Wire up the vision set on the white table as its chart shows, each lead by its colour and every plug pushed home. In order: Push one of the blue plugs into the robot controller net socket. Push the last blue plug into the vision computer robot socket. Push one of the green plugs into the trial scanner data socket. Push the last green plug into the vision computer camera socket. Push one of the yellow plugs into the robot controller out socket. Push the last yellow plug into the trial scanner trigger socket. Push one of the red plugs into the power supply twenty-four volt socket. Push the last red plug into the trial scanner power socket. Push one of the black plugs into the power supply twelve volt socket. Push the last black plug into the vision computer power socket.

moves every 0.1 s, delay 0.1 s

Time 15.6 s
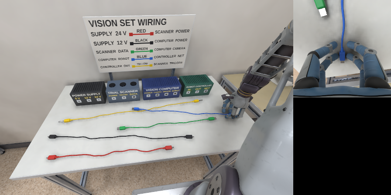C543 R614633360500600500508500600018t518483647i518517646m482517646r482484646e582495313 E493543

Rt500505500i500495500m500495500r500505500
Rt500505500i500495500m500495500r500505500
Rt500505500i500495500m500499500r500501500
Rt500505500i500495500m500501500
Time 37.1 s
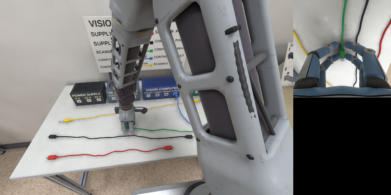C543 R474631339500600499497499400017t519483646i518516645m482516645r482484645e503486302 E493543

R500504500m500497501
Rt500504500i500495500m500495500r500505500
R500501500t500504500i500495500m500495500r500505500
Rt500504500i500495500m500499500r500501500
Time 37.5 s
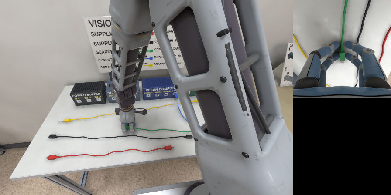C543 R474633339500600500497500400012t519486646i518514647m482515647r482485647e502487303 E493543

Rt500504500i500495500
Rt500504500i500495500r500500499
Rt500504501i500495500
Rt500505500i500494500
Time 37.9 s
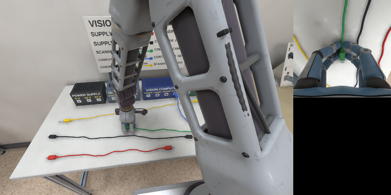C543 R474633339500600500497500400003t519491647i518509647m482515647r482485647e502487303 E493543

R500501500t500506500
Rt500502499i500497499m500498500
Rt500515492i500479489m500480491r500518492
R500500500t500527484i500463476m500464479r500535481
